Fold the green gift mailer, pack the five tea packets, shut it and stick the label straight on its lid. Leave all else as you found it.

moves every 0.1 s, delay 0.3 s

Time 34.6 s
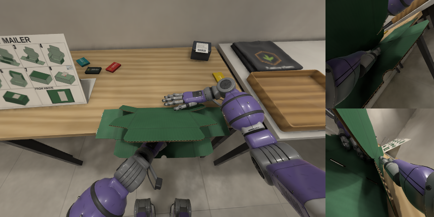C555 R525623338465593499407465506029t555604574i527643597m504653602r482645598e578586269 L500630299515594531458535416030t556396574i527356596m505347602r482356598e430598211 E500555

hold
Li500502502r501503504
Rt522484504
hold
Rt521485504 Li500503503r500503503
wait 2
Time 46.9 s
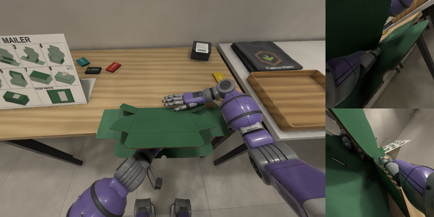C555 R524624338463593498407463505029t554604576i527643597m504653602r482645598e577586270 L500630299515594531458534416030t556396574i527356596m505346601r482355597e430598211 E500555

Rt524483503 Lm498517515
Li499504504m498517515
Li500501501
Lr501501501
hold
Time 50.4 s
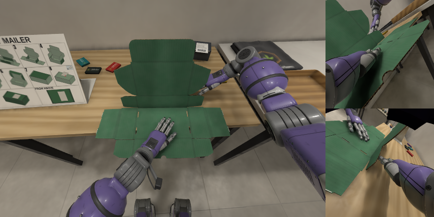C555 R563613355505600500400505502029t555604574i527643597m504653602r482645598e585565286 L500630299515594531458535416029t556396574i527357597m504347602r483355597e429598211 E500555

R513491490499501481500 L498510500r500501501
R511490489499501481500t501500500 Lr500502502
R510489489499501482500 Lr500501500
R502491488499501484500
R480497489499500491500t499500500
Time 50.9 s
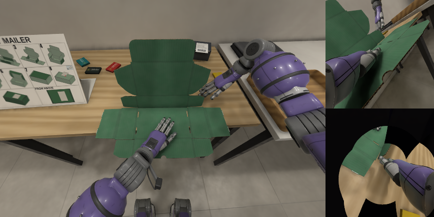C555 R575608350534594499406534504029t556604574i527643597m504653602r482645598e592563283 L500630299515594531458535416029t556396574i527357597m504347602r483355598e429598211 E500555

R467501483t498501500 Lr500500499
R472501471 Lm498515514r500500499
R483499463t499500500i500501499 Lr499500498
R485497465 Lm498515513r499500498
R484496474e512497491 Li500501502r499500498
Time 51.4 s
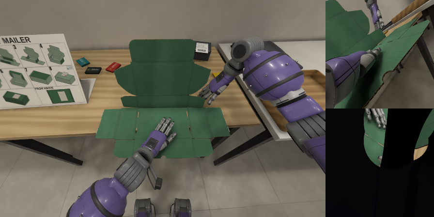C555 R569605342550586498414550504029t557604574i527643598m504653602r482645598e593564281 L500630299515594531458535416029t556396574i527357597m504347603r483356599e430598211 E500555

R482496478t500501500i502501498e510494495 Lr500500497
R479496479i502501499e506495498 Li501501501r500499496
R472498479i502501498e500497502 Lr500499496
R467501483e494500506 Lm499515514r500498495
R469504491i500499500 Lr500501502
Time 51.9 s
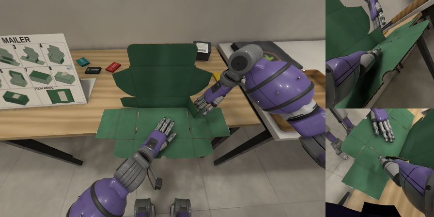C555 R560603327550586499414550504029t556604574i526643598m504653602r482645598e599566273 L500630299515594531457535416030t556396574i527356597m504347602r482355597e429598211 E500555

R474506501m501501499 Lr500502504
R478506509i499500501r500502498 Li501501500r500502504
R482505512 Lr500502503
R491503509r499502498 Li500501500r500501501
Li500501499m499514514
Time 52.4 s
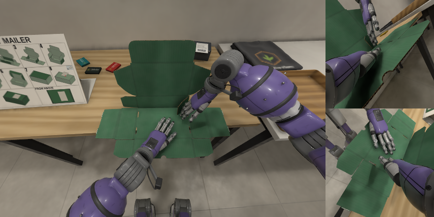C555 R545604321550587498414550504029t556604574i527643596m504653602r483643599e596567276 L500630299515594531458535416029t556396574i527357598m504347602r482355597e429598211 E500555

Li500500499r500501502
R504499498r498501499 Li500500498r500500501
R513497491 Li501499497r500501502
R522496488r498501498 Li501498496m498514513r501500500
R526495492r499499500 Li500498495m498513513
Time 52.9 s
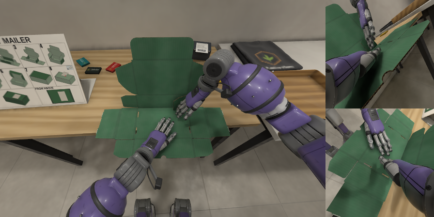C555 R542605324550587498413550504029t556604574i527644597m505653602r483645597e591568279 L500630299515594531458535416030t556396574i527357597m504346602r482355597e429598211 E500555

R526496502 Li500497494
R525498510 Li500497494r500500501
R526501518r501500501 Li501496493m498515514
R527504525 Li501497493
R523505525 Li500498496r500501501
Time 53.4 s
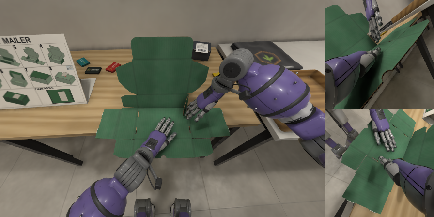C555 R553603321550587498413550504029t556604574i527644597m505653602r481645596e599565274 L500630299515594531458534416031t556396574i527355595m504345601r483354596e429598211 E500555

R513503516 Li500501501r500501501
R503501505 Li499503505m499516515r500501502
hold
Li500503504r500502502
R495499495 Li500502502r500501501
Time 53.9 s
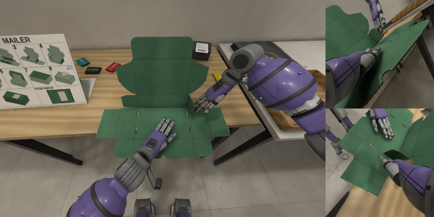C555 R564604330550587498413550504029t556604574i526644597m505653602r482645597e601563274 L500630299515594531458534416032t556396574i527353591m504346601r483354597e429598211 E500555

R481495481 Lm498516515r500500499
R468494472 Li500501502r500501500
R463499476 Lm498516515r500502501
R464504488 Li500502502m499517515r500502502
R469507501m499500500 Li500501501r500502502
